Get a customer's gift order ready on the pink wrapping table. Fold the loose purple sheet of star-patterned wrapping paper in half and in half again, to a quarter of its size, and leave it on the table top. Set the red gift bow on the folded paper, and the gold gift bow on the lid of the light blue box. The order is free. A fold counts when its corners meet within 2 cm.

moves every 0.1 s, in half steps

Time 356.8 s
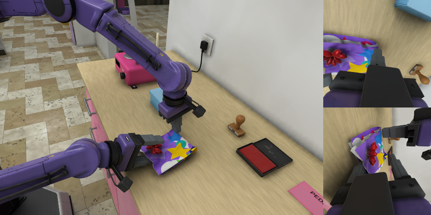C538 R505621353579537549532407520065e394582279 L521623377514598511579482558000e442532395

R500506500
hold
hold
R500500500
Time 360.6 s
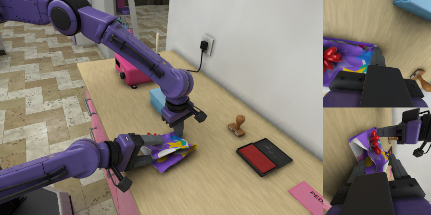C538 R505621353579537549531407520065e394582280 L524629379514598510579482558000e443541396

L500512502
hold
hold
L500508500
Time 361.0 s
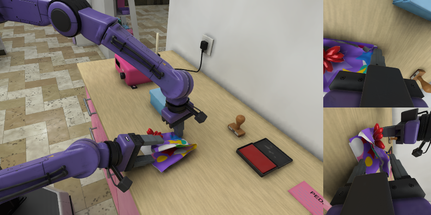C538 R505621353579537549531407520064e394582280 L524630380515598511579482558000e443541396

hold
hold
hold
hold
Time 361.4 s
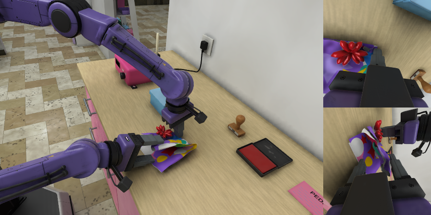C538 R505621353579537549531407520064e394582280 L524630380515598511579482558000e443542396

hold
hold
L500498500
L500492500
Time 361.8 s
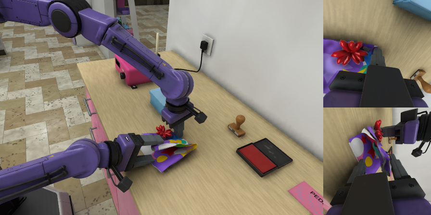C538 R505621353579537549531407520064e394582280 L524630380514598511579482558000e443542396

L500486500
L500478500
L502472502
L502466502
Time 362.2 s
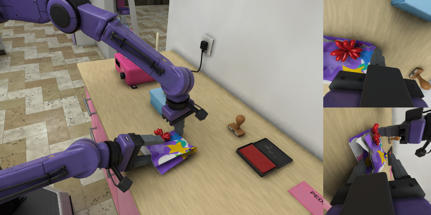C538 R505621353579537549532407520064e394582280 L524626380514598511579482558000e443539396

L504458501
L502448502
L500434500
L498426498
